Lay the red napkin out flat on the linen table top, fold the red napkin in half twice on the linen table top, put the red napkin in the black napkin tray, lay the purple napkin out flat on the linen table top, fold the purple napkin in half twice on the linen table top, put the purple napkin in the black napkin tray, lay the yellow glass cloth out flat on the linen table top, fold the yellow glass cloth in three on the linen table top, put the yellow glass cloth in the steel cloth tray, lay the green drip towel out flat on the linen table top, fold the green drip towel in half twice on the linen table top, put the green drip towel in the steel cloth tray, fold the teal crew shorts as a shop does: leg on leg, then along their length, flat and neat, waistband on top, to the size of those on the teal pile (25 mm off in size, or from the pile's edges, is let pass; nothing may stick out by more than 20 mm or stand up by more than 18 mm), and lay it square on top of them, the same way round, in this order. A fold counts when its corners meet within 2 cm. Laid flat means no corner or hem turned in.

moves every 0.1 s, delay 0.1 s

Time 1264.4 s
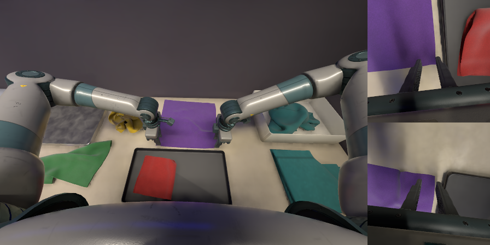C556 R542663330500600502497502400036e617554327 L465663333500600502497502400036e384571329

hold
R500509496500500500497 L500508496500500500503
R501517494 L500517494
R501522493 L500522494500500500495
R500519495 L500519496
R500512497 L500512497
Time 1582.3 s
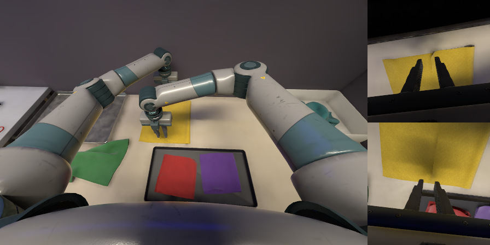C556 R471653335504600500600496496028e552571341 L476655406503600503600497496032e419585339

L507517499
L503516499
L501515499
L500512499
L500509499
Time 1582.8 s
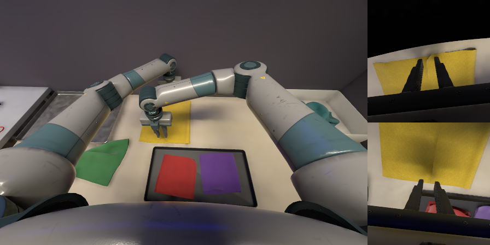C556 R471653334504600500600496496028e552571341 L479662406500600502600500496029e425588339

hold
hold
hold
hold
L501499498500500500495
L502499498500500500490
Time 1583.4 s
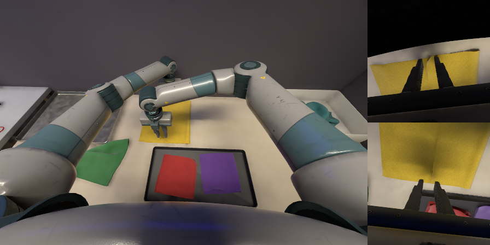C556 R471653334504600500600496496028e552571341 L478665406500600502600500496029e426590338

L503499499
L503499499500500500494
L503499499
L503499498500500500495
L503498499
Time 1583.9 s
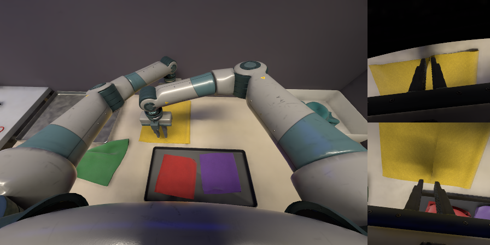C556 R471653335504600500600496496028e552571341 L479665406500600501600500496013e426590338

L502499499500500500495
L502499499
L502499498
L502499499
hold
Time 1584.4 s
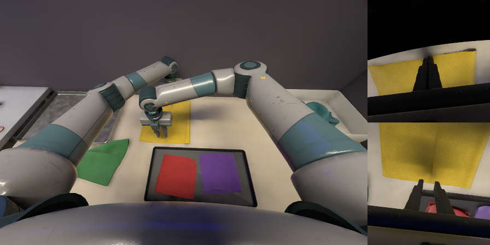C556 R471653335504600500600496496028e552571341 L480665406500600501600500496002e427590338

L500499499
hold
hold
L500499498
hold
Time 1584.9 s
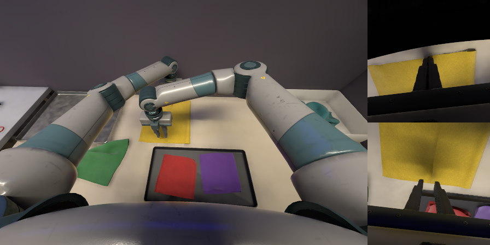C556 R471653335504600500600496496028e552571341 L480665406500600501600500496002e427590338

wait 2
L501494499500500499500
L502489499500500498500
L504482499500499496500
L507477498500499495500
L513475496500497493500
L519476495499496492500
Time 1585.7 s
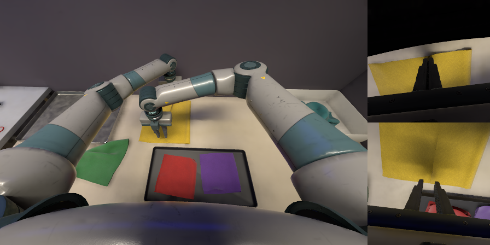C556 R471653334504600500600496496028e552571341 L482660406505600501600495497002e424588338

L526484493499494490500e501499501
L531494492498493488500
R501499499 L531504492498493488500
L529510493498492488500
L524514493498493489500
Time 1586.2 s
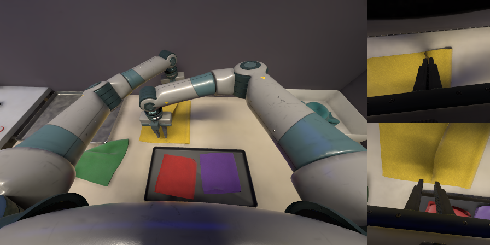C556 R471653335504600500600496496028e552571341 L491656404518598501598482505002e424589338

L520516494498493490500
L514515495499495493500
L510514496499497495500
L507510498
L504508498
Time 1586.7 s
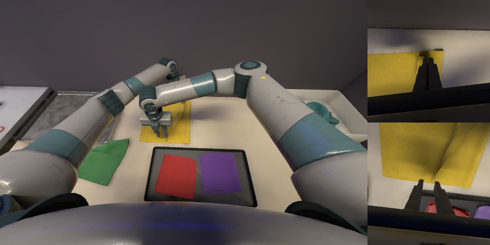C556 R471653334504600500600496496028e552571341 L499662402530596500595471513002e425596336

hold
hold
hold
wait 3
L500495499501501501500
L498490500
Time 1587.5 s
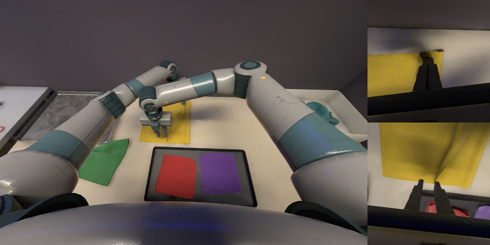C556 R471653334504600500600496496028e552571341 L500664402531595500594470514002e426597335

L495482501501502502500
L490477502501504503500
L484476503502505502500
L479479504502506501500
L474486504502507498500
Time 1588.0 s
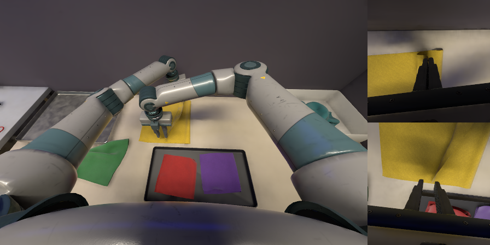C556 R471653334504600500600496496028e552571341 L497658403528596501596472509002e424594336

L472494504502507496500
L471502504502507494500
L473506504502506493500
L476509504501505492500
L481512503501503491500e485508492
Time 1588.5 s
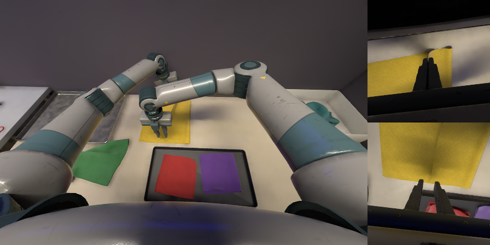C556 R471653334504600500600496496028e552571341 L485656405533594500594467499002e415594334

L486514502501502490500
L490515501501501491500
L494513500500500493500
L498509499500500495500
L500505499
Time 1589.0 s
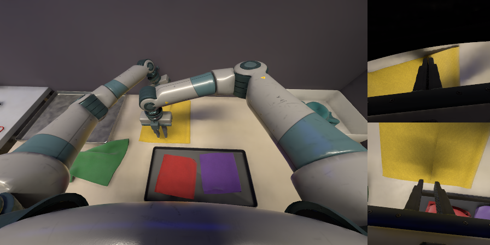C556 R471653334504600500600496496028e552571341 L479662406545589500589455496002e409598331

hold
hold
hold
hold
L501497499500500503514
L500495499500500506519
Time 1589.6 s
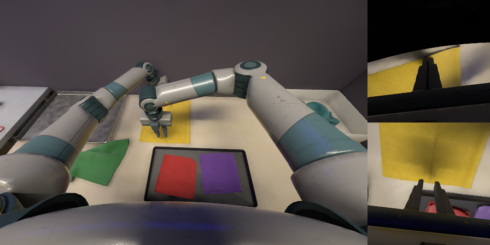C556 R471653335504600500600496496028e552571341 L479663407547588500588453496002e409599330

L497495499501500511500
L493496499501500515500
L490497499501500518500
L487498500501500520505
L486496500501500520500
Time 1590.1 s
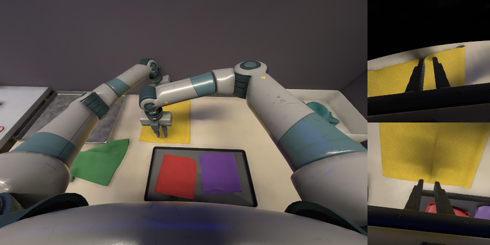C556 R471653335504600500600496496028e552571341 L477662407533594500594467496021e411595333

L487492499501500519503
L490484499501500516500
L493478498500500512500
L496476498500499509500
L498480498500499506500
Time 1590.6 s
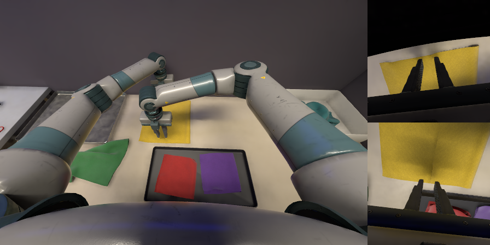C556 R471653334504600500600496496028e552571341 L472659407509600502600491496029e415589336

L500487499
L500493499500500502504
hold
L501498498500500500497
hold
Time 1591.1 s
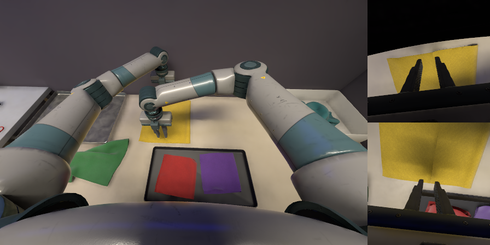C556 R471653334504600500600496496028e552571341 L471654407504600502600497496033e416586338

hold
hold
hold
R492499501500500501505 L492499497
R481499504500500501507 L481499495500500501506
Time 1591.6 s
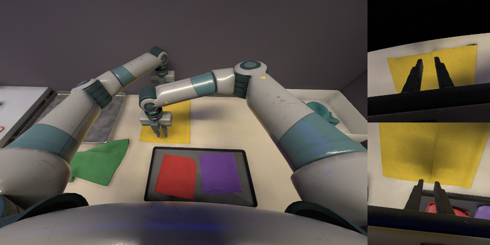C556 R471653335504600500600496496029e552571341 L471654406504600502600496497030e416586338

R465499508 L467500492e475498494
R453500512501500501507 L456500490499500501507
R446502514 L449502488
R445505514501500501509 L449504488499500501509
R452512512 L456511489
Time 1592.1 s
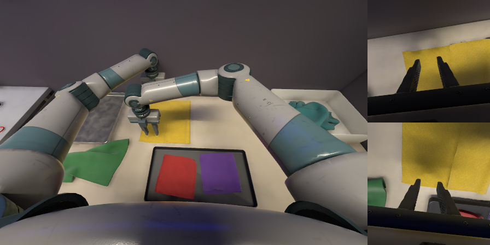C556 R455654339503600499600497496051e539571339 L456655403503600501600497497051e405586334

R463521509501500502500 L465518491499501502500
R478529506 L479527493
R490533503 L490531496
R498528501 L498526498
R500519499 L500517499
